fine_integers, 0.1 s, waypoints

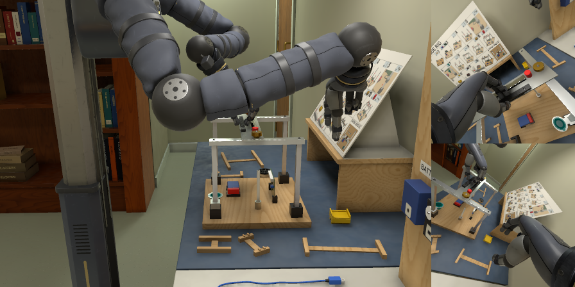R 509 -271 1123, 3 14 -99, 17 97 14, 56, tips 15 11 125, 24 82 126, 7 82 125, -10 40 66, -21 39 59. L 338 -4 1073, 3 -2 -100, -100 0 -3, 10, tips 15 -33 125, 24 -58 126, 7 -58 125, -10 -43 56, -22 -42 51. Base. Camera 251 -1112 1362, 1 95 -30, 100 -2 -2
50851,-27116,112314,2726,31061,2203,5627,1456,1116,12457,2399,8241,12560,664,8243,12526,-981,4021,6615,-2114,3885,5940,33755,-352,107265,-22147,22214,-597,1021,1533,-3280,12458,2397,-5802,12581,674,-5801,12486,-1033,-4297,5567,-2173,-4170,5107,0,0,0

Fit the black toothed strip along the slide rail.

50843,-27207,112262,2790,31069,2168,5660,1471,1166,12455,2396,8219,12560,660,8211,12530,-982,4024,6628,-2088,3919,5877,33688,-431,107251,-22049,22318,-597,1516,1533,-3080,12458,2382,-6062,12576,674,-6201,12486,-1070,-4254,5579,-2102,-4077,5199,-34,-6,0
